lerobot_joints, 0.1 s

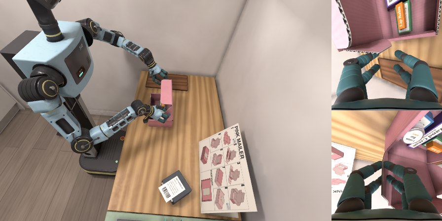R joints 17 19 -37 103 14 -57 -79, 554 -54 155, 66 33 -67, -49 87 -5, 0, tips 18 -13 129, 19 0 128, -19 5 130, -19 -8 131. L joints 17 53 -34 118 35 -66 34, 511 235 173, 56 -11 -82, -80 16 -57, 32, tips 18 24 131, 19 -24 131, -19 -24 131, -19 24 131. Torso joints 811. Base. Camera 536 -630 950, 1 61 -79, 100 6 6
{"right_j1.pos": 16.8, "right_j2.pos": 19.1, "right_j3.pos": -36.7, "right_j4.pos": 102.8, "right_j5.pos": 14.0, "right_j6.pos": -57.5, "right_j7.pos": -78.6, "right_grip.pos": 0, "right_thumb_x.pos": 18.2, "right_thumb_y.pos": -12.9, "right_thumb_z.pos": 129.2, "right_index_x.pos": 18.6, "right_index_y.pos": -0.2, "right_index_z.pos": 128.3, "right_middle_x.pos": -18.6, "right_middle_y.pos": 5.0, "right_middle_z.pos": 129.6, "right_ring_x.pos": -18.6, "right_ring_y.pos": -7.5, "right_ring_z.pos": 130.7, "left_j1.pos": 17.4, "left_j2.pos": 53.4, "left_j3.pos": -33.8, "left_j4.pos": 117.6, "left_j5.pos": 34.8, "left_j6.pos": -66.4, "left_j7.pos": 34.2, "left_grip.pos": 28, "left_thumb_x.pos": 18.3, "left_thumb_y.pos": 24.1, "left_thumb_z.pos": 130.8, "left_index_x.pos": 18.6, "left_index_y.pos": -23.8, "left_index_z.pos": 130.6, "left_middle_x.pos": -18.6, "left_middle_y.pos": -24.3, "left_middle_z.pos": 131.0, "left_ring_x.pos": -18.6, "left_ring_y.pos": 24.2, "left_ring_z.pos": 130.9, "t1.pos": 811.5, "forward.pos": 0.0, "left.pos": 0.0, "turn_left.pos": 0.0}

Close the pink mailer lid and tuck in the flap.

{"right_j1.pos": 5.9, "right_j2.pos": 0.5, "right_j3.pos": -37.7, "right_j4.pos": 99.1, "right_j5.pos": -31.0, "right_j6.pos": -59.5, "right_j7.pos": -46.4, "right_grip.pos": 0, "right_thumb_x.pos": 18.2, "right_thumb_y.pos": 4.1, "right_thumb_z.pos": 121.3, "right_index_x.pos": 18.6, "right_index_y.pos": -23.9, "right_index_z.pos": 111.6, "right_middle_x.pos": -18.6, "right_middle_y.pos": -22.5, "right_middle_z.pos": 110.0, "right_ring_x.pos": -18.6, "right_ring_y.pos": 23.9, "right_ring_z.pos": 109.9, "left_j1.pos": 15.8, "left_j2.pos": 52.0, "left_j3.pos": -35.4, "left_j4.pos": 119.9, "left_j5.pos": 31.0, "left_j6.pos": -67.4, "left_j7.pos": 37.0, "left_grip.pos": 28, "left_thumb_x.pos": 18.3, "left_thumb_y.pos": 23.3, "left_thumb_z.pos": 130.8, "left_index_x.pos": 18.6, "left_index_y.pos": -23.7, "left_index_z.pos": 131.6, "left_middle_x.pos": -18.6, "left_middle_y.pos": -24.0, "left_middle_z.pos": 130.9, "left_ring_x.pos": -18.6, "left_ring_y.pos": 23.4, "left_ring_z.pos": 131.1, "t1.pos": 811.8, "forward.pos": 0.0, "left.pos": 0.1, "turn_left.pos": 0.0}
